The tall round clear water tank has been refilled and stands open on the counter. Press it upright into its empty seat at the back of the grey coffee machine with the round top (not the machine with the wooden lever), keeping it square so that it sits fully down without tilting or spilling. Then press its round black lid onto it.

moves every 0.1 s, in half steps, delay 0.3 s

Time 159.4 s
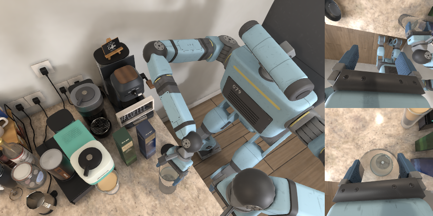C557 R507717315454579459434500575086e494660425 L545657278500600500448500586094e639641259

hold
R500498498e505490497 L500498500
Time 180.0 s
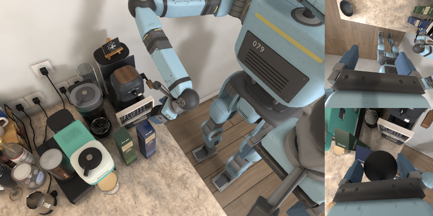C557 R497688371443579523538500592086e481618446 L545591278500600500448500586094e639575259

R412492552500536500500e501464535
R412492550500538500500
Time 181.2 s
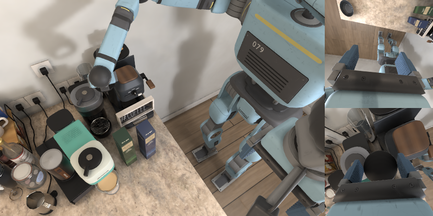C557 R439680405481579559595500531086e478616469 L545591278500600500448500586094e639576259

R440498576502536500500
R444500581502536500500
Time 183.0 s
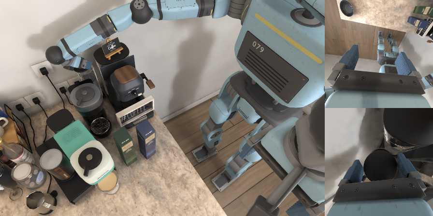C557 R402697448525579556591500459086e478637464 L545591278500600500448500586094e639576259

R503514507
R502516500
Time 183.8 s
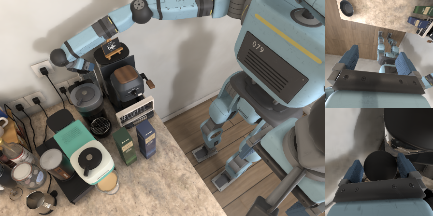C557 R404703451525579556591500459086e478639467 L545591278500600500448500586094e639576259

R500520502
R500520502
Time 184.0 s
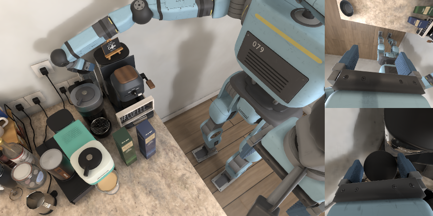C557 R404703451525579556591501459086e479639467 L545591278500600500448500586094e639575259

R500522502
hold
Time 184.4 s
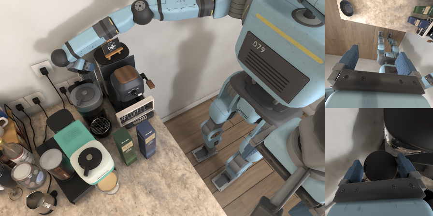C557 R404704451524579556591501459086e479640466 L546591278500600500448500586094e639575259

R498504500500498498514
R498502500
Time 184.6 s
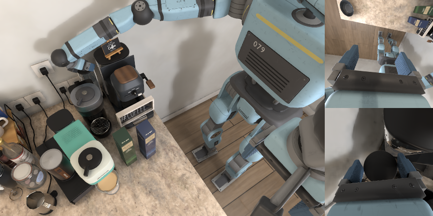C557 R404704451524579556591501459086e479640466 L546591278500600500448500586094e639576259

hold
hold
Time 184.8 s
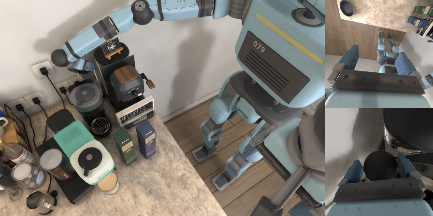C557 R404704451524579556591501459086e479640466 L546591278500600500448500586094e639576259

R502494498
R500482498
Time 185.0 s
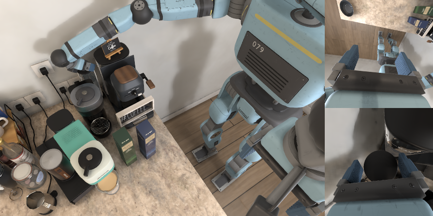C557 R404704451525579557592500460094e479639467 L545591278500600500448500586094e639576259

R496468497
R495446495
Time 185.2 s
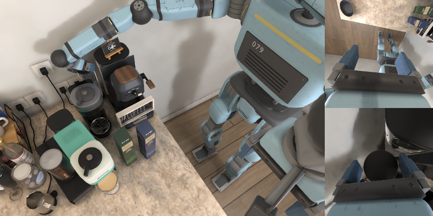C557 R403704451525579557592500460094e479639467 L545591278500600500448500586094e639576259

R497428492
R498422490
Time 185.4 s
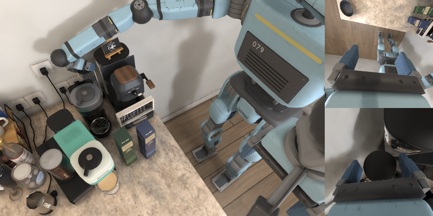C557 R404702450525579557592500460094e478638467 L545591278500600500448500586094e639576259

R497426492
R497442493
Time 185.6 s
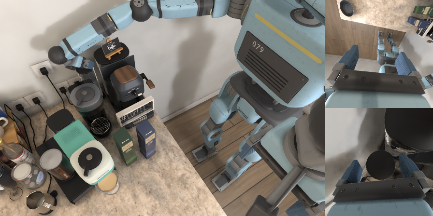C557 R403697450525579556592500460094e478635468 L545591278500600500448500586094e639576259

R497464495
R498484498
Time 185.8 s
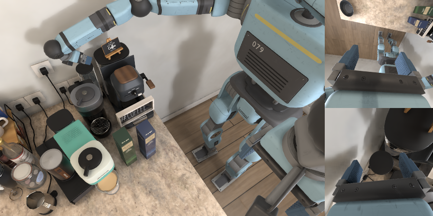C557 R403690449525579556592500460094e478631469 L545591278500600500448500586094e639576259

hold
hold
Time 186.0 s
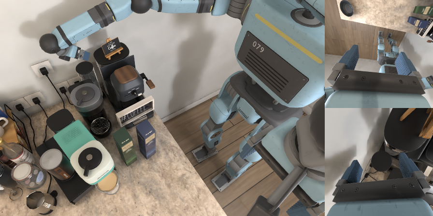C557 R403681448524579556592500460094e478627469 L545591278500600500448500586094e639575259

R500500500
hold
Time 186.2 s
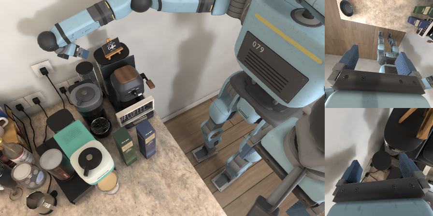C557 R402679448525579556592500460094e478626469 L545591278500600500448500586094e639576259

hold
hold
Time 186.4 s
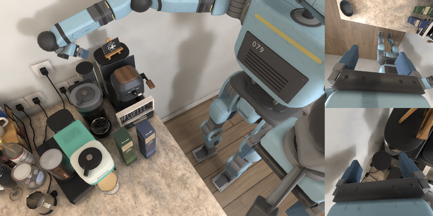C557 R402679448525579556592500460094e478626469 L545591278500600500448500586094e639576259

hold
hold
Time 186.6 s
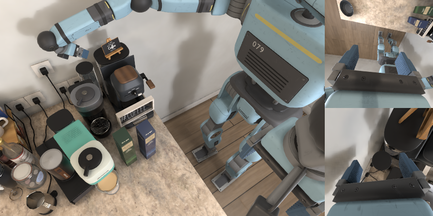C557 R402679448525579556592500460094e478626469 L545591278500600500448500586094e639576259

hold
hold
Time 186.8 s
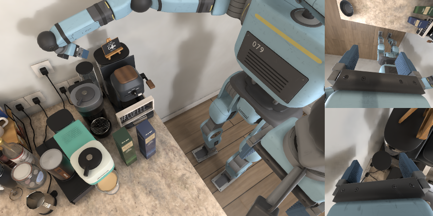C557 R402679448525579556592500460094e478626469 L545591278500600500448500586094e639576259

hold
hold
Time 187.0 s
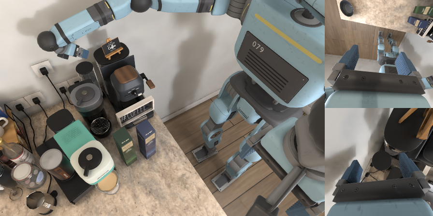C557 R402679448525579556592500460094e478626469 L545591278500600500448500586094e639576259

hold
hold
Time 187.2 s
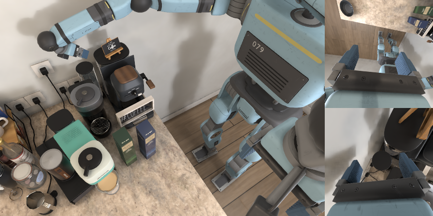C557 R402679448525579556592500460094e478626469 L545591278500600500448500586094e639576259

done
